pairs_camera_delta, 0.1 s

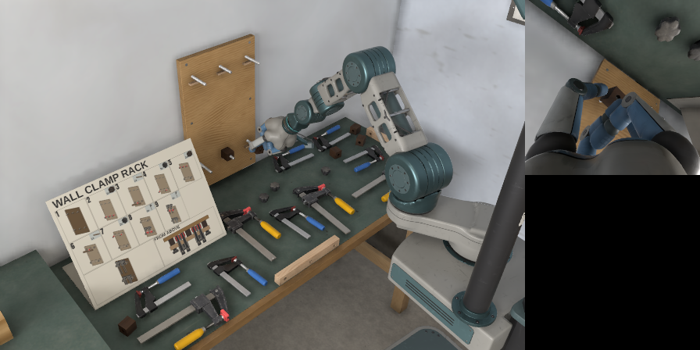R -7 -90 1740, -55 34 77, -74 23 -63, 33, tips 0 -24 158, -23 0 95, 0 28 158, 15 0 122. Base. Camera 1119, 0 -79 -61

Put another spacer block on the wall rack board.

position x=+0 y=+0 z=+0 rotation rx=+0.0 ry=+0.0 rz=-0.1 grip=-7 thumb thumb_x=+0 thumb_y=+6 thumb_z=+0 index index_x=+0 index_y=+0 index_z=+3 middle middle_x=+0 middle_y=-5 middle_z=+1 ring ring_x=+6 ring_y=+0 ring_z=-10
